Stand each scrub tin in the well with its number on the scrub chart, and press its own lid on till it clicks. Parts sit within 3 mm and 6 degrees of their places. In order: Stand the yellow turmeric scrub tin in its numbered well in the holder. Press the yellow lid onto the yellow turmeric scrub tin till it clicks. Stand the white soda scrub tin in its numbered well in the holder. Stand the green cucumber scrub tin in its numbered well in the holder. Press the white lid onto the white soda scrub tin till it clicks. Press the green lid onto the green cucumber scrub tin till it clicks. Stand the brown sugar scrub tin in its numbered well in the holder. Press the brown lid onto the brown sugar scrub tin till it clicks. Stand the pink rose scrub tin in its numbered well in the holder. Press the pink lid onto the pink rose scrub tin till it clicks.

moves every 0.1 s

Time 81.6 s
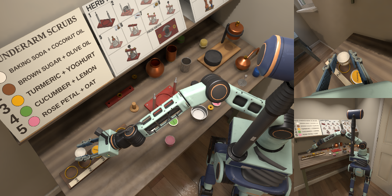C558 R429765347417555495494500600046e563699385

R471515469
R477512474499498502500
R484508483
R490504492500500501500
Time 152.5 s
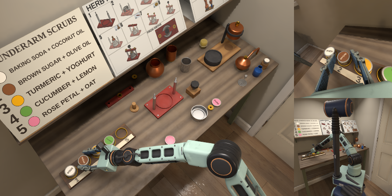C558 R433778345421559514518500598059e562692317

hold
hold
hold
R500490500
R502478501
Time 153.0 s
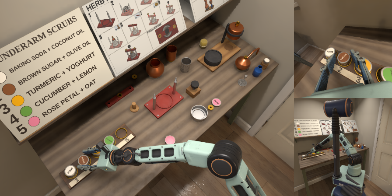C558 R433775345420559514518500598059e562691317

R513468503500503500500
R526465506500507500518
R539470508500510500500
R548480510500512500500
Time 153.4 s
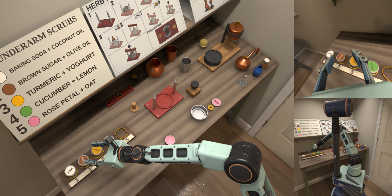C558 R446761348422558524529500596074e570677310

R552491511500513499500
R554498512499513499500e533480494
R554503512499513499500e531484495
R555506513500513499500e529486495
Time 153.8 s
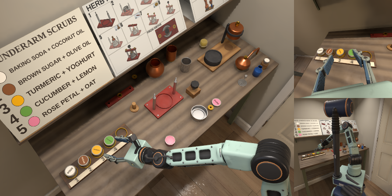C558 R470760353429559538547500588077e586668308

R555508512500513499500e527488493
R554508511500513500500e524489491
R554509512500514499500e521490490
R553509513499513499500e519491490
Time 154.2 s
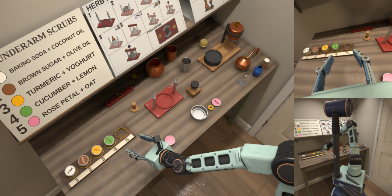C558 R494763358438559552564500577077e597664305

R553510513499513499500
R553509512500513499500
R554509512500514499500
R553509512500513500500
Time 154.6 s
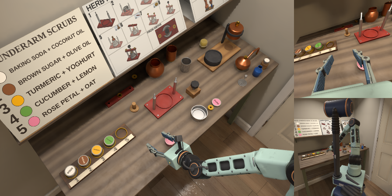C558 R517767363450559563578500563077e605660300

R545508510500511500500
R537507509500510499500
R525505506500507499500
R515503503500504500500
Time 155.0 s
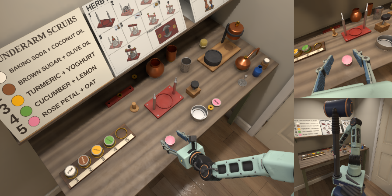C558 R532770366457559568585500553077e609659298

R507501501
hold
hold
hold
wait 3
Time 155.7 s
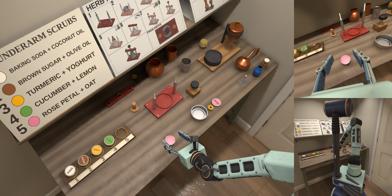C558 R533770366458559569585500552077e609658298

R498509504
R496518508
R495525509
R496527507
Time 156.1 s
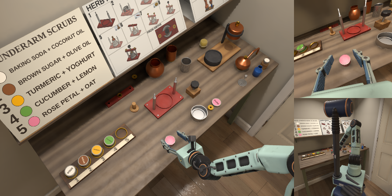C558 R531777369458560569585500552077e609664308

R498522503
R500515501499500500463
R501507500
hold
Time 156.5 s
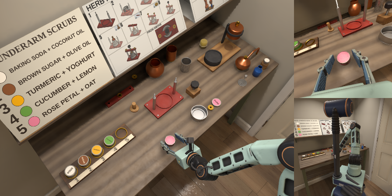C558 R531784370458560568585501552064e608670315

hold
R500500500
hold
hold
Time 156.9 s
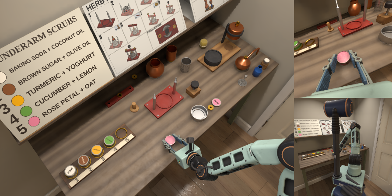C558 R531784370458560568585501552046e608670315

hold
R500499500
R500494500
R499486500
R497478500
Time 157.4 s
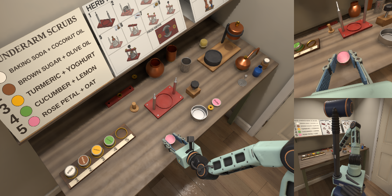C558 R531780370458560568585501552046e608667313

R494473501
R491477502
R491486501
R495494501501500500500
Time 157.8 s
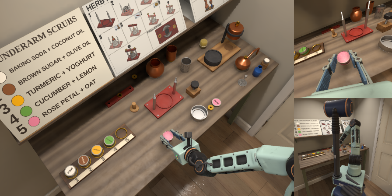C558 R527771371458560568585500552046e607661303

hold
R500500500
R500500500
R498500500
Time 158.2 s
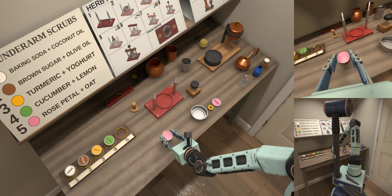C558 R527771371458560568585500552046e607661303

R491500502500499500500
R482500503500498500500
R469500505500496500500
R458499507500495500500
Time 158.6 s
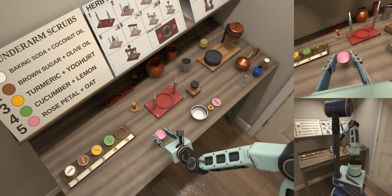C558 R516771373455560567583500556046e603664307

R453498508500495500500
R452497507500494500500
R452496508500494500500
R452497508500494500500
